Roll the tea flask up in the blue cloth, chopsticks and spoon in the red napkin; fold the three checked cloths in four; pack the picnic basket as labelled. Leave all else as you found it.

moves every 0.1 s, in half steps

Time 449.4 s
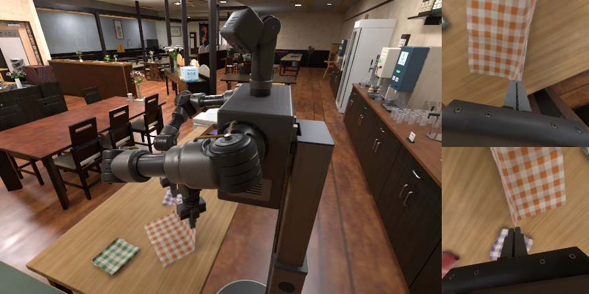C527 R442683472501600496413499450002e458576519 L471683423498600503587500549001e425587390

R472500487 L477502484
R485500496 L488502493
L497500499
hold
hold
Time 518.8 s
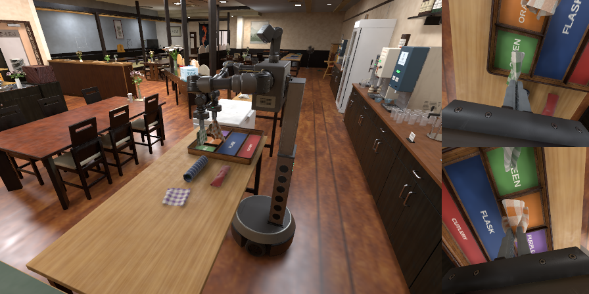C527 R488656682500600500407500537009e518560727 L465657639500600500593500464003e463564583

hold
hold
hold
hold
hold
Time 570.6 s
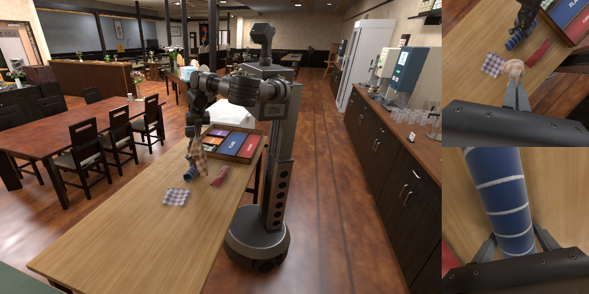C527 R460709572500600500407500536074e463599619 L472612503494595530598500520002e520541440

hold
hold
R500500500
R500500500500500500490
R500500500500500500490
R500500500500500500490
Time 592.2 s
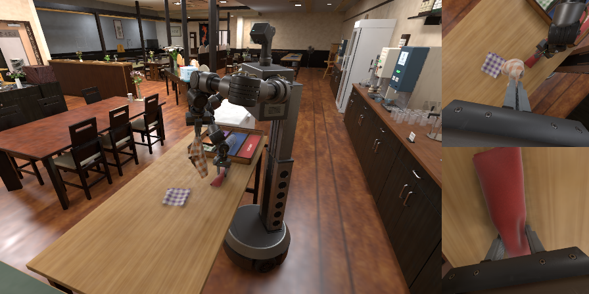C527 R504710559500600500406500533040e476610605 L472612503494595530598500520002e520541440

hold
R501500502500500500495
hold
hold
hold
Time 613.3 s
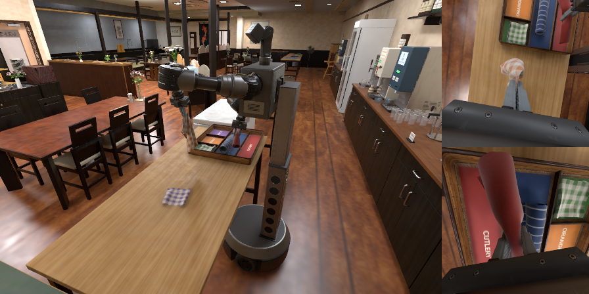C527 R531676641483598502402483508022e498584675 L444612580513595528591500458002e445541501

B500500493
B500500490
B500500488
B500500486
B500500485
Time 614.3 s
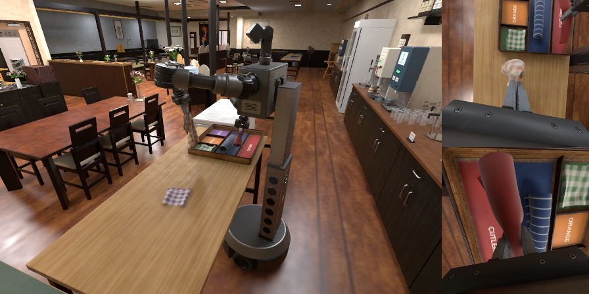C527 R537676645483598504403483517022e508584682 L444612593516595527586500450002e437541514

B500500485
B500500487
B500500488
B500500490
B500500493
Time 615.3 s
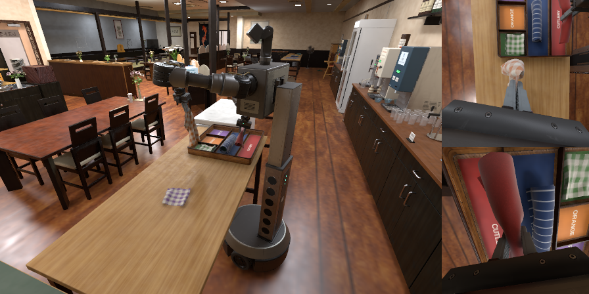C527 R541676648483598505404483523022e514584686 L445612601518595526583500444002e433541523

B500500489
B500500487
B500500486
B500500485
B500500484
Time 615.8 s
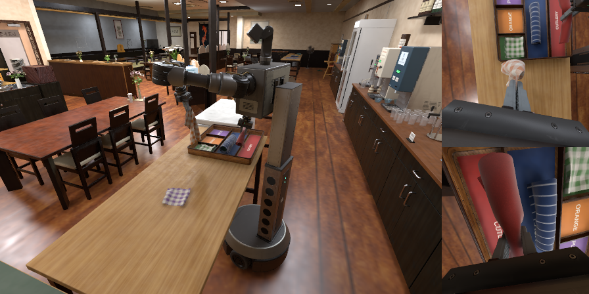C527 R544676649484598506406483528022e519584689 L446612608519595525580500440002e430541530

B500500484
B500500485
B500500486
B500500488
B500500491
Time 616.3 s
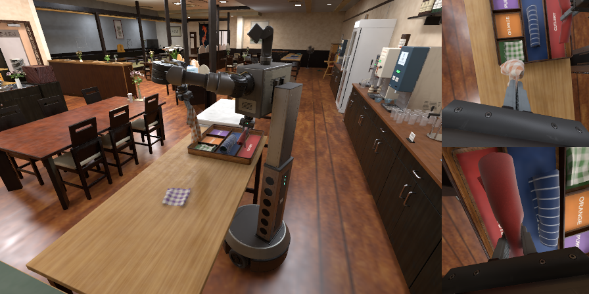C527 R548676651484598507407483533022e525584692 L447612615520595523576500436002e427541538

B500500495
hold
hold
hold
hold
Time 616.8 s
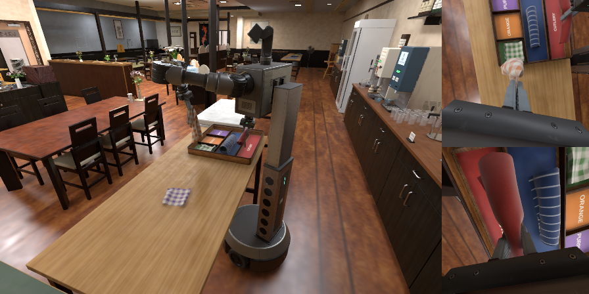C527 R548676651484598507408483534022e526584693 L448612616520595523576500435002e427541539

hold
hold
hold
hold
hold
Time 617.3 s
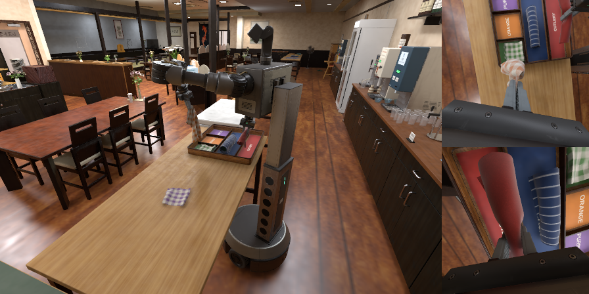C527 R548676651484598507408483534022e526584693 L448612616520595523576500435002e427541539

hold
hold
hold
hold
hold
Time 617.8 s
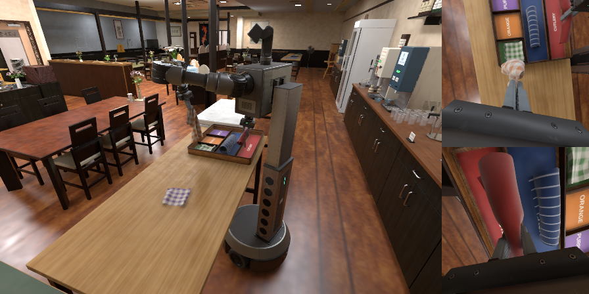C527 R548676651484598507408483534022e526584693 L448612616520595523576500435002e427541539

hold
hold
hold
hold
hold
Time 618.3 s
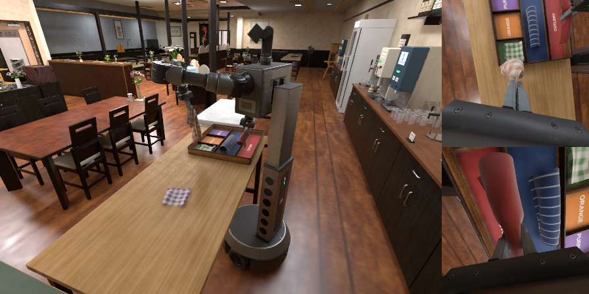C527 R548676651484598507408483534022e526584692 L448612616520595523576500435002e427541539

hold
hold
hold
hold
hold
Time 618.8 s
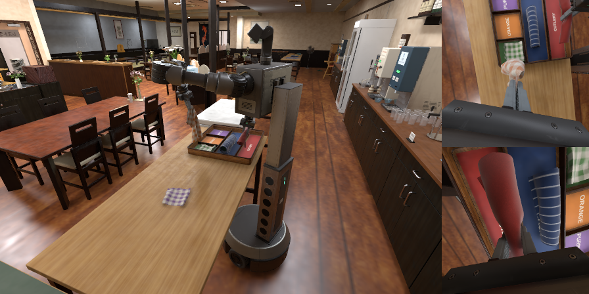C527 R548676651484598507408483534022e526584692 L448612616520595523576500435002e427541539

hold
hold
hold
hold
hold
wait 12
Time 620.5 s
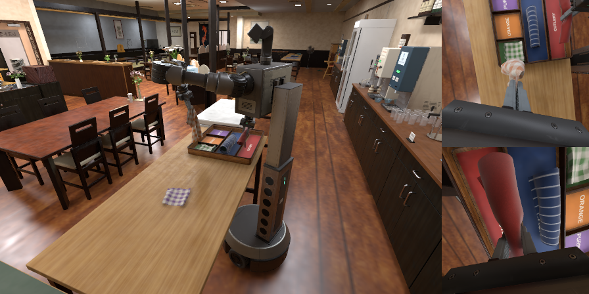C527 R548676651484598507408483534022e526584692 L448612616520595523576500435002e427541539

R500508500501500502500
R500518500
R500530500502500503500
R501538502502500506500
R501544502503498508500
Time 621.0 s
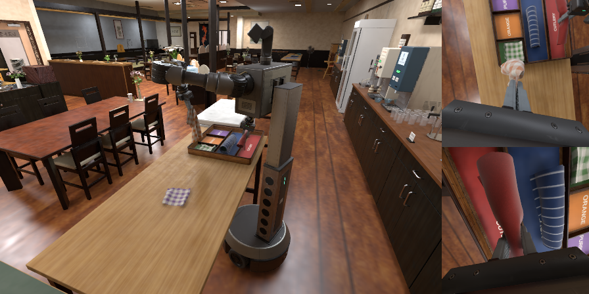C527 R548682651482598508408480534022e528590693 L448612616520595523576500435002e427541539

R501544502503498508500
R500540500502500506500
R499534498502500506500
R499528498503500508500
R501526497503500508500
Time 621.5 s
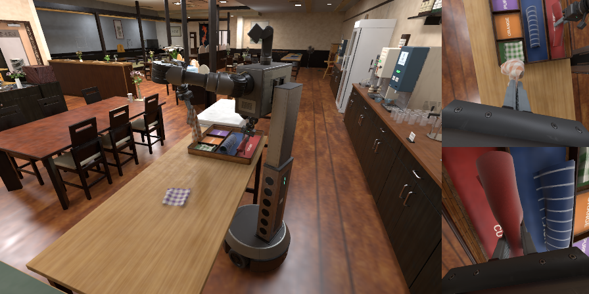C527 R548693651475596510409473533022e534601694 L448612616520595523576500435002e427541539

R502524499503500508500
R503524501504500507500
R504522502503500505500
R504520499e525522512
R509518499e535520527
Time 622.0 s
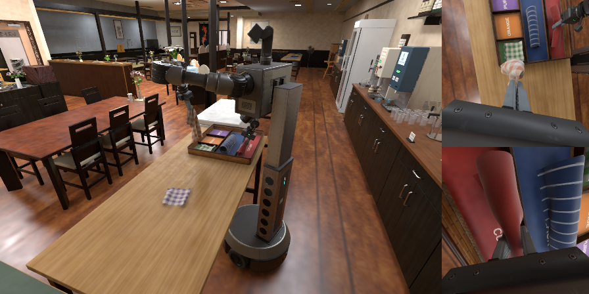C527 R549698651471595513411469532022e538607693 L448612616520595523576500435002e427541539

R511518495498500497500e534516528
R511516495e531512527
R511516495497500495500e530512526
R513514494496500493500e527510523
R513516494496500491500e523506520
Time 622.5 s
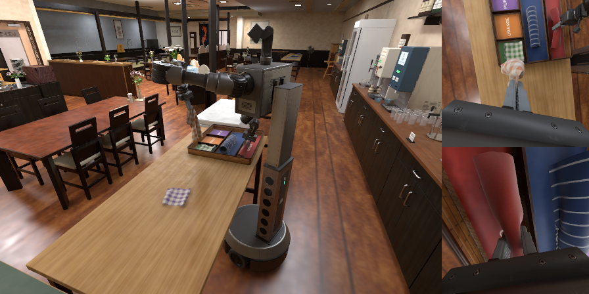C527 R552703650476596511409474533022e546611699 L448612616520595523576500435002e427541539

R514516493494500487500e523502520
R514514493492500484500e522500521
R514512495492500484500e521502520
R511510495493500486500e521502517
R511508495493500486500e521504513
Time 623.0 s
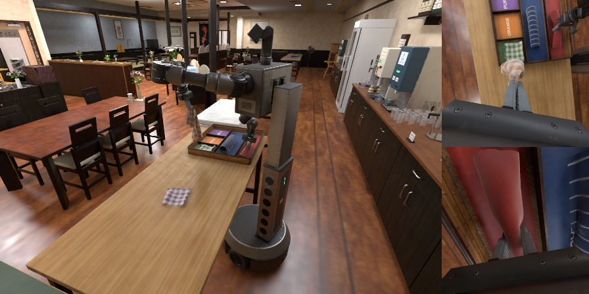C527 R555706649487599505407486534022e551612704 L448611616520595523576500435002e427541539

R508504494494500487500e518506509
R506502498496500491500e517508508
R504502499498500494500e515508504
hold
hold
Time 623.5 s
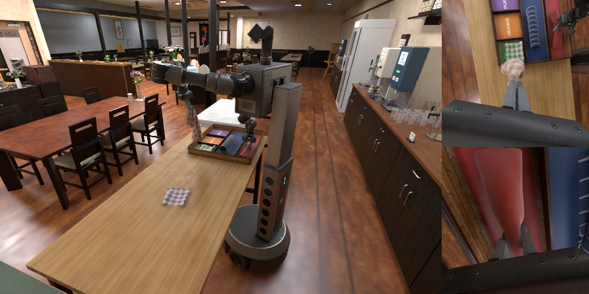C527 R557707648495600502406495534022e555613706 L448611616520595523576500435002e427541539

hold
hold
hold
R500500500
hold
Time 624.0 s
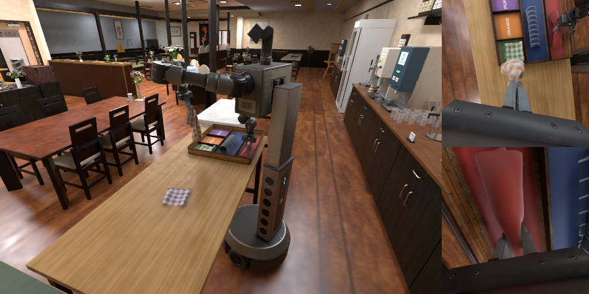C527 R556707648495600502406494534022e555613706 L448612616520595523576500435002e427541539

hold
hold
hold
R500500500500500500497
R500500500499500498500e507504503
R499500498499500498504e514508503
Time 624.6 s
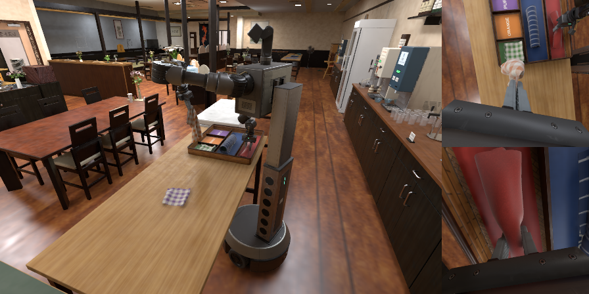C527 R556707648495600502406495534024e555614706 L448612616520595523576500435002e427541539

R500500500499500498500e517510503
R500500500499500498507e514508503
Re508506502
R500500500499500498506
hold
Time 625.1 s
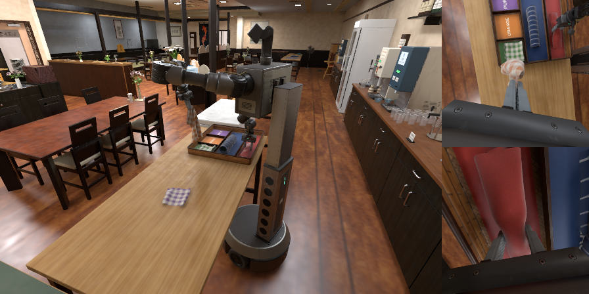C527 R556707648497600501406497534041e558615707 L448612616520595523576500435002e427541539

R500500500500500500506
hold
R500498500499500498507
R500498500
R500498500500500500506
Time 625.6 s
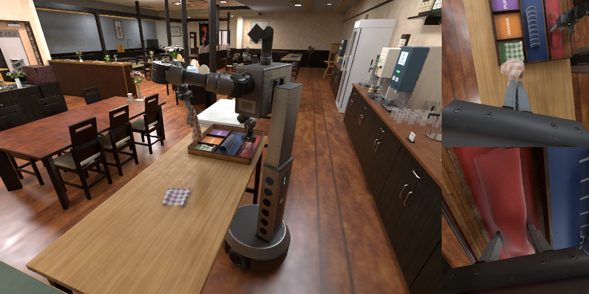C527 R556707648498600501406498534054e558615707 L448611616520595523576500435002e427541539

hold
R502500499500500500506
R500500500
hold
R498494501501500497500
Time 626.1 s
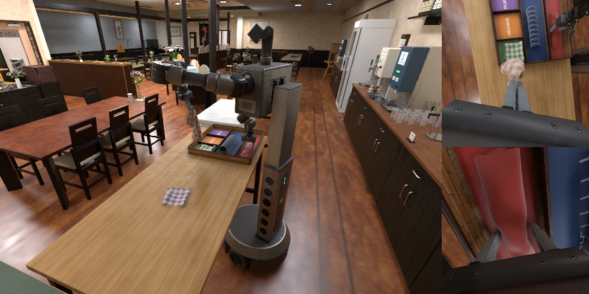C527 R556707648498600501406497534066e558615707 L448612616520595523576500435002e427541539

R498488501501500497505
R498480501499500498500
R501476502499500498500
R498470501
R496464498499500498500
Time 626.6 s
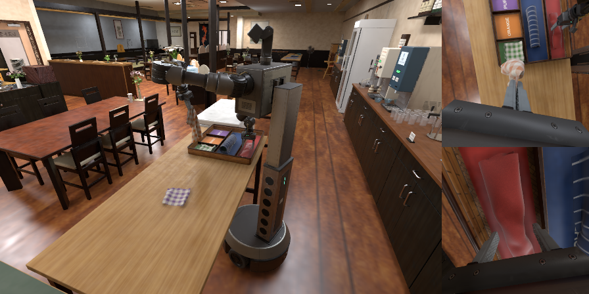C527 R556702648499600500406499534071e555612707 L448612616520595523576500435002e427541539

R495458496
R494454495
R493452493
R493454493e447456483
R494462495e447454483
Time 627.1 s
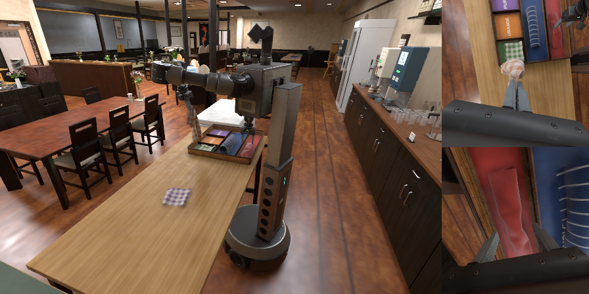C527 R554690647500600500406500534071e545604705 L448612616520595523576500435002e427541539

R495472496e459462486
R499486498e480480492
hold
R501500502
hold
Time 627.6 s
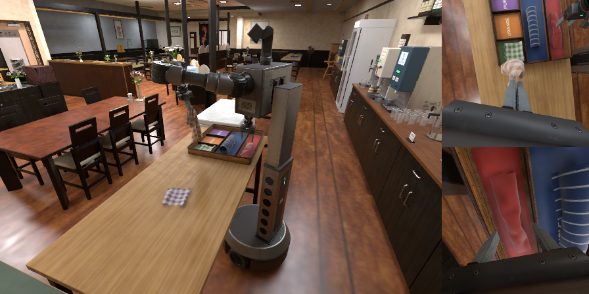C527 R554686647500600500406500534071e540599703 L448612616520595523576500435002e427541539

hold
hold
B500500502
B500500509
B500500520
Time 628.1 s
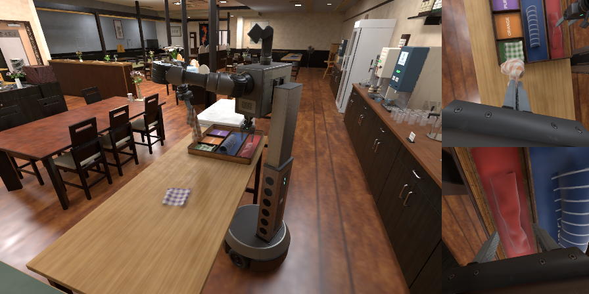C527 R553686647500600500406500533071e539599703 L447612615520595523577500436002e427541538

B500500531
L499500496 B500500542
L498500494 B500500550
B500500558
R499500498 B500500565
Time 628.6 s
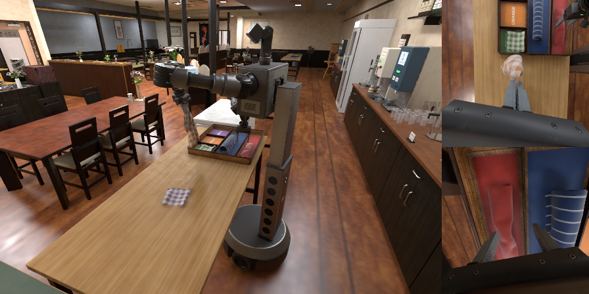C527 R545686643500600500402500520071e520599696 L444612597517595526585500447002e437541514

R499500498500498500500 B500500571
B500500575
L501500497 B500500577
B500500579
L502498499500498500500 B500500580
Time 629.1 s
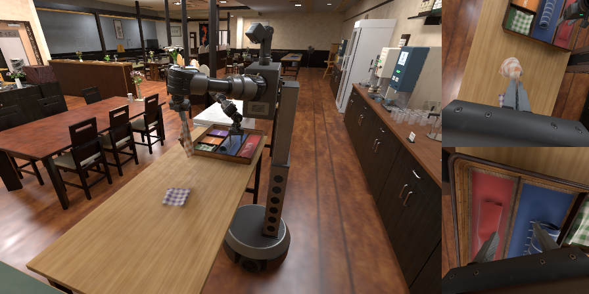C527 R530686632500600500400500491071e492599676 L446612560509595530596500472002e463541478

L503498501 B500500579
B500500576
B500500570
B500500566
B500500558
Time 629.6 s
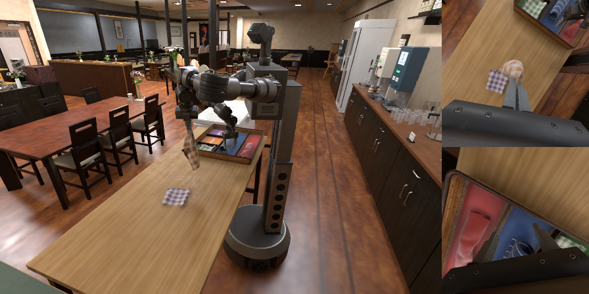C527 R518686616500600500408500461071e470599649 L460612522499595531600500503002e497541451

R501500502 L499500503 B500500549
B500500541
B500500532
R499500503 B500500520
L498500504 B500500510
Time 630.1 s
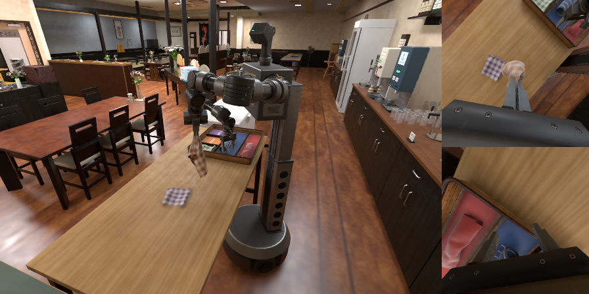C527 R514686607500600500414500449071e462599634 L470612506495595531598500517002e516541441

R499500503500502500500 L498500504500502500500
hold
hold
hold
hold
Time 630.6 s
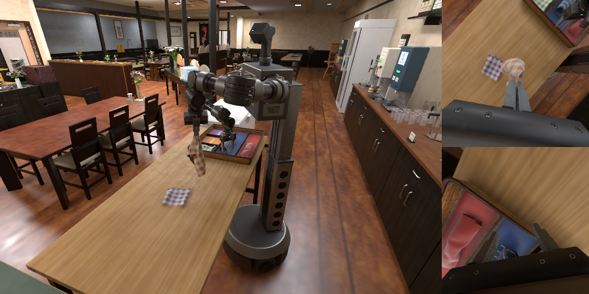C527 R514686607500600500414500449071e462599633 L470612506495595531599500517002e517542441

hold
hold
hold
hold
hold
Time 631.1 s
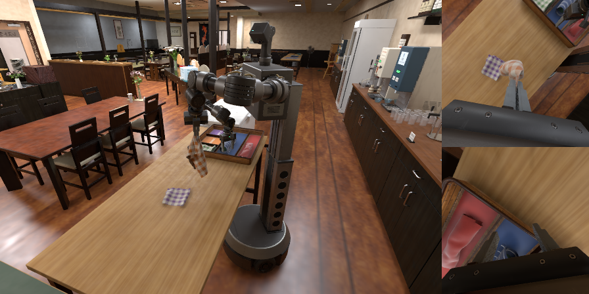C527 R514686607500600500414500449071e462599633 L470612506495595531599500517002e517542441

hold
hold
hold
hold
R496498501497502499500 L503502508
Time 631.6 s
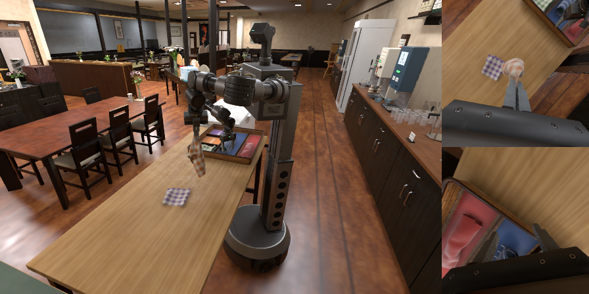C527 R514686607500600500414500449071e462599633 L470612506495595531599500517002e517542441

R490496500496504498500 L508504516
R486494497493504497500 L512506525
R482492498491506497500 L515506533
R482492498491506497500 L518508536
R481492496491506497500 L519508538
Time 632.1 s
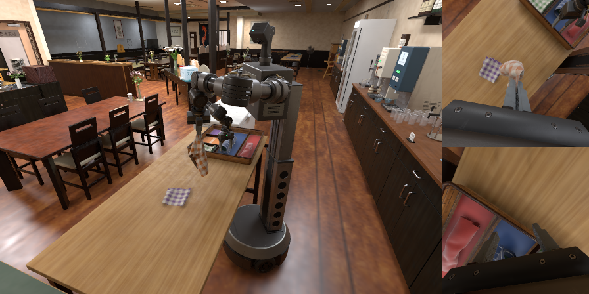C527 R510685607502600494412499453071e460597644 L473613513495595531599500517002e514542443

R481492496491508497500 L518508536
R479490497488508496500 L518510536
R479490497488508496500 L518510536
R479490497491506497500 L517512539
R479490497491506497500 L517510539
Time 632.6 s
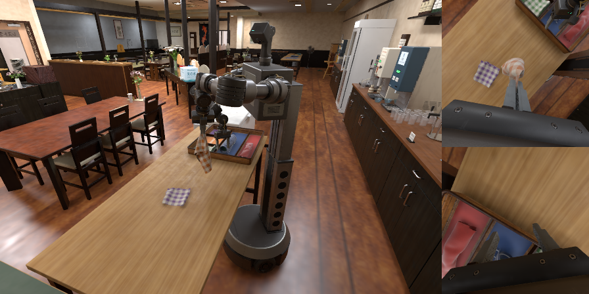C527 R505682606505599485409498459071e460595658 L477616522495595531599500517002e509544447

R479490497491508497500 L518508536
R479492497491508497500 L518506534
R479492497489506498500 L519506535
R481490496488506496500 L518508536
R481490496489508495500 L519508538e475496527
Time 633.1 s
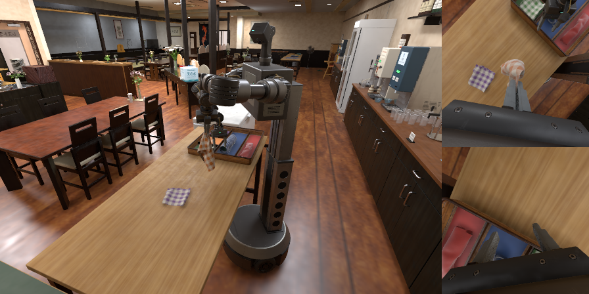C527 R499680605507597476407498464071e462593671 L482618531495595531599500517002e502544452

R482490498491508497500 L518508536e476496529
R482490498491506497500 L517508532e477498527
R482492498491506497500 L518510534
R478490496489508498500 L518508534
R479490497488508496500 L518510534
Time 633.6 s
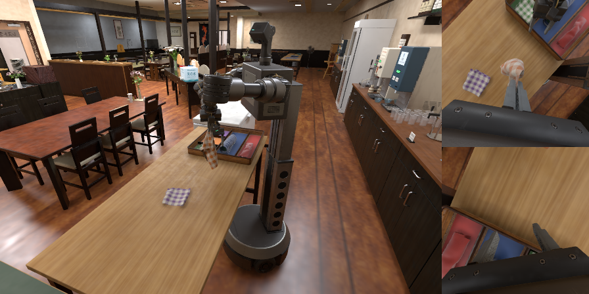C527 R495678604508595469405498470071e465591681 L486620540495595531599500517002e496544460

R479488497489508495500 L518508534
R478490496491506497500 L518508534
R479490495491506497500 L518510534
R481490496491508497500 L519510535
R478488496489508498500 L518510536
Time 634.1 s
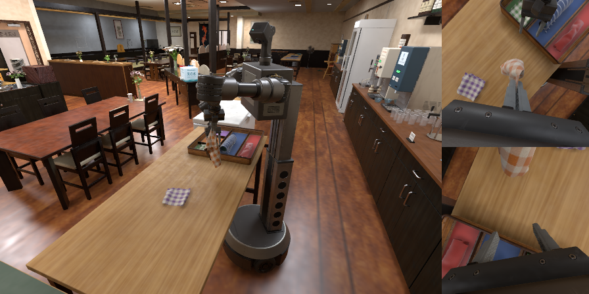C527 R489675603509591460403499476071e468590689 L490623549495595531599500517002e489546469

R479490497489506498500 L516508538
R482490498491506497500 L515508536500498500500
R483492497492506496500 L513506530
R486494497493504497500 L509504520
L505502511
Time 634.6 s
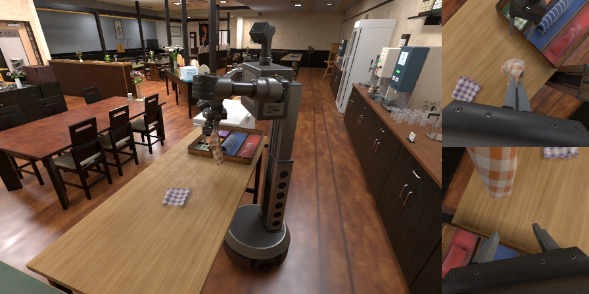C527 R484673602509587452402500482071e471589694 L494625557495595530598500518002e484546479

hold
hold
hold
hold
hold
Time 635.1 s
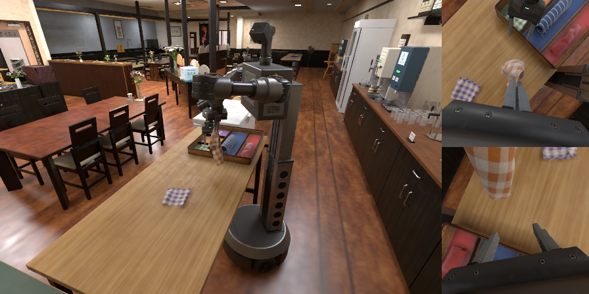C527 R484673602509587451402500482071e471589694 L494625558495595531598500518002e484546479

R502500499
hold
hold
hold
hold
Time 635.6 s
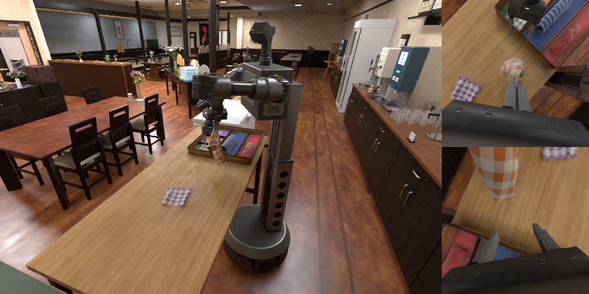C527 R484673602509587451402500482071e471589694 L494625558495595531598500518002e484546479

hold
hold
hold
hold
hold
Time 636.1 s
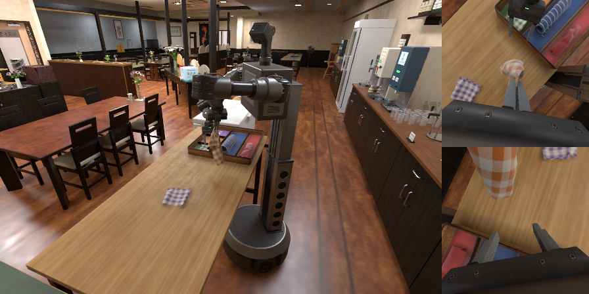C527 R484673602509587451402500482071e471589694 L494625558495595531598500518002e484546479

hold
hold
hold
hold
hold
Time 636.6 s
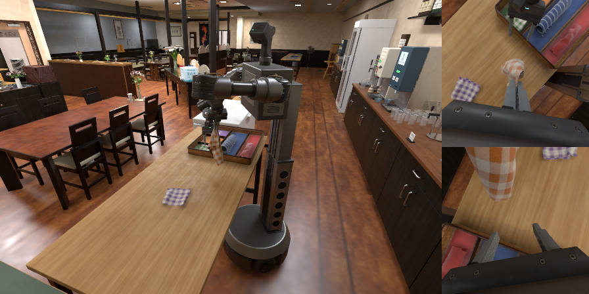C527 R484673602509587451402500482071e471589694 L494625558495595531598500518002e484546479

hold
hold
hold
hold
hold
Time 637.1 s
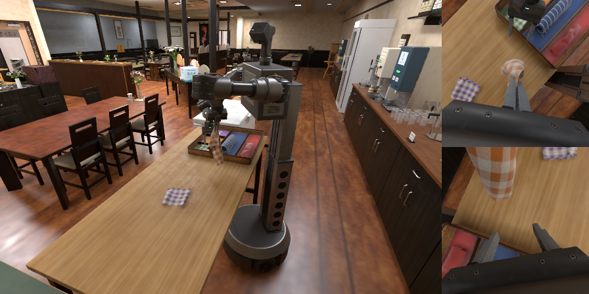C527 R484673602509587451402500482071e471589694 L494625558495595531598500518002e484546479

hold
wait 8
L492502498500504500500
L481502496498508501500
L469502494498514501500
L464502493498518501500
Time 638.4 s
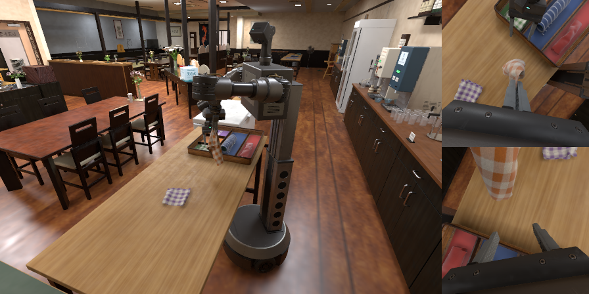C527 R484673602509587451402500482071e471589694 L492625558496595530599500514002e484547478

L458504492498518501500
L457504493498518501500
L455504494498518501500e502498496
L455502494498520501500
L455502494498520501500
